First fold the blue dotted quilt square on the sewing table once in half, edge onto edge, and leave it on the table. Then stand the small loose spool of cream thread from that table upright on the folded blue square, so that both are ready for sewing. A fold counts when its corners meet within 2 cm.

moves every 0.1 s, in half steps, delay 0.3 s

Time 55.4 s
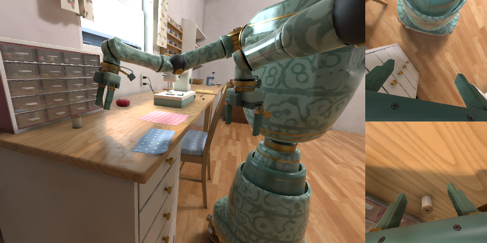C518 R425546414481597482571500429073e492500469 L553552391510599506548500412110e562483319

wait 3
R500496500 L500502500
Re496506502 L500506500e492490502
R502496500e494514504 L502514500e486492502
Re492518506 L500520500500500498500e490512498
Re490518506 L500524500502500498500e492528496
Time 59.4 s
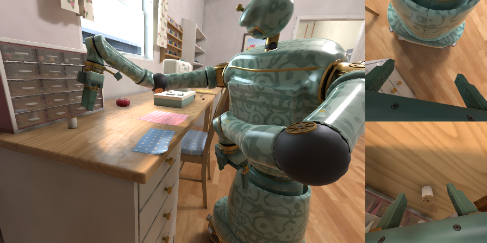C518 R412547406481597484565500424073e472522459 L553599391526595515548501412110e550534313

hold
R500500500500502502500
R500500500
hold
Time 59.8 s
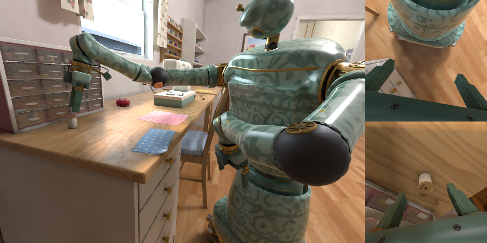C518 R406547401481597485561500421073e472516449 L553599391526595515548501412110e550534313

R500502500
R496520498498500500500
R494540494
R492546492
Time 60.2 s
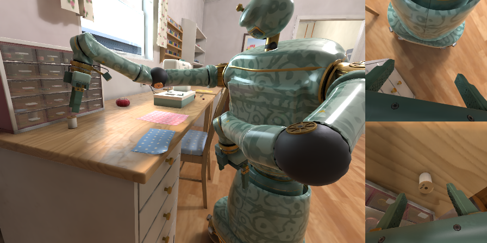C518 R406547401480597485561500420073e472517450 L553599391526595515548501412110e550534313

R492544492
R494538494
R496530496
R498514498
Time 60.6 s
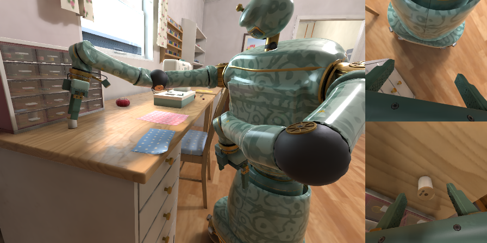C518 R404554400480597484561500420073e473519448 L553599391526595515548501412110e550534313

hold
hold
R498498502500500502460
R496500502500502502460
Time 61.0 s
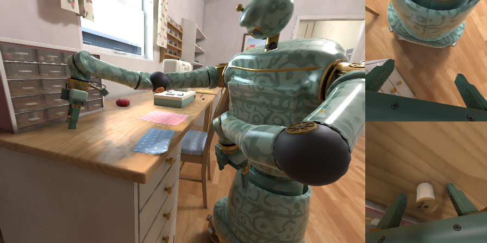C518 R403561399480597484561500420073e473521447 L553599391526595515548501412110e550534313

R498498500500502500460
R500494500500500500480
R502494500
R502490500
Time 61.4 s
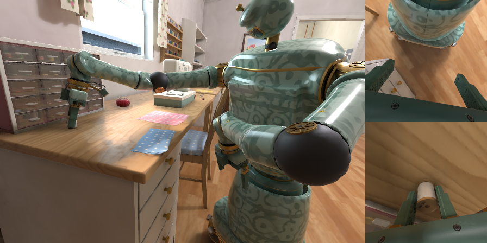C518 R402561399479597484560500420029e473521447 L553599391526595515548501412110e550534313

R502470502
R506446500
R530438495
R560446489
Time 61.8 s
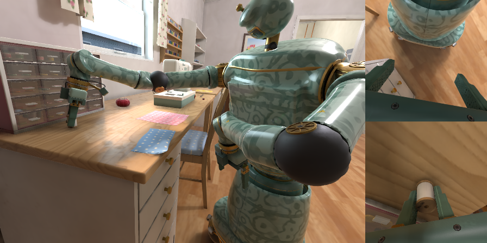C518 R402559399479597484560500420029e473520446 L553599391526595515548501412110e550534313

R582470484
R596490482
R600500482
R602500480
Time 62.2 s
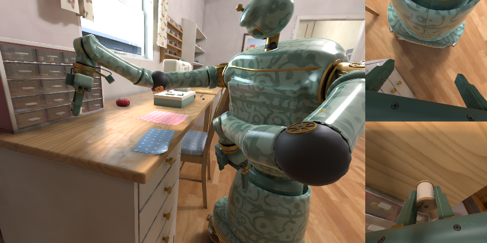C518 R409548398478596484560501420029e473520450 L553599391526595515548501412110e550534313

R602500480
R604502480
R602500480
R602500478
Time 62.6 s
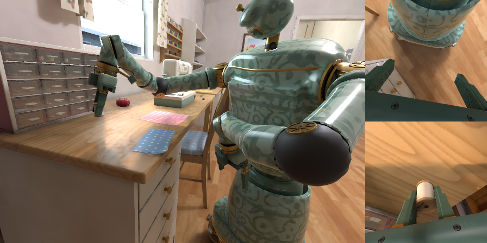C518 R433547393477596484560501420029e473527458 L553599391527595515548501412110e550534312

R604500478
R606500480
R604502480
R598506480e500488476
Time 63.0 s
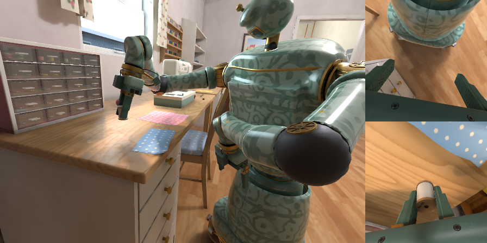C518 R454547388478596484560501420029e472526462 L553599391527595515548501412110e550534313

R580520484
R558536489
R532544493
R512542498
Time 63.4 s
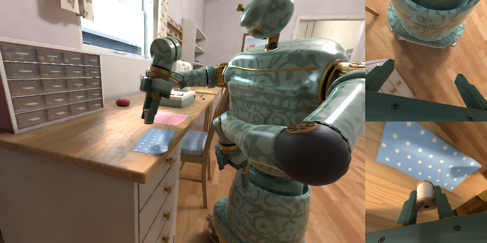C518 R476548384478596484560501420029e472521458 L553599391526595515548501412110e550534313

R502524500
hold
R502500502
hold
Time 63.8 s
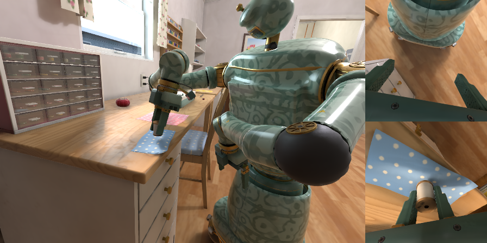C518 R481556382479597485560500420029e473526456 L553599391526595515548501412110e550534313

hold
R500508500
R500516500498500500500
R502514500
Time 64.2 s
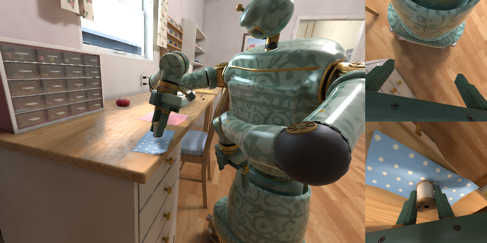C518 R481557383479597484560500420029e473527457 L553599391526595515548501412110e550534313

R502510502
Re504514500
R500502500
hold
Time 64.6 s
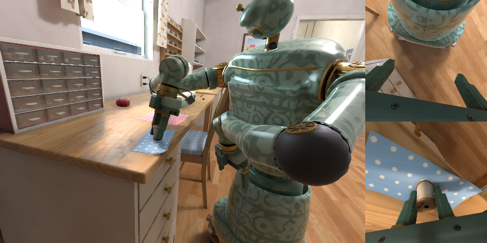C518 R481560383479596484560500420029e474530457 L553599391526595515548501412110e550534313

hold
R500500500502500500523
hold
R502496500
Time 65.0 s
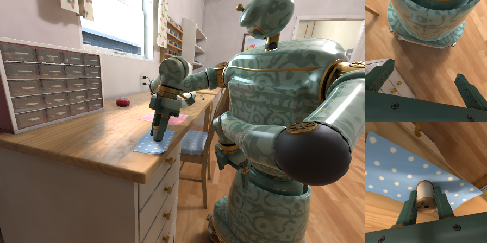C518 R481561383479596484560500420029e474532457 L553599391526595515548501412110e550534313

R502488502
R502470502
R500452500
R504434502
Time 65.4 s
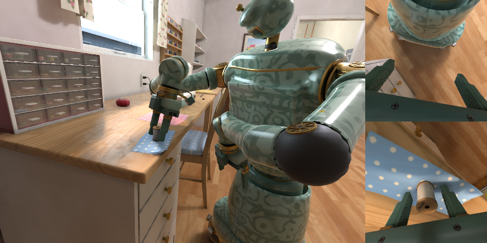C518 R481561383479597485560500420052e474531457 L553599391526595515548501412110e550534313

R510424506
R518422514e492432502
R524428520
R526440522
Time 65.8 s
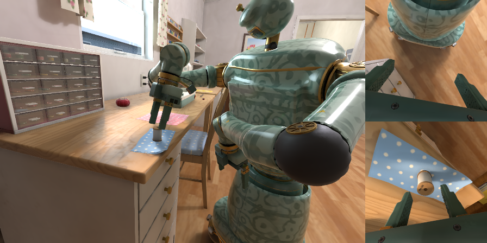C518 R482551383479596484560500420052e472522456 L553599391526595515548501412110e550534313

R526454520
R516474512502498498500
hold
hold
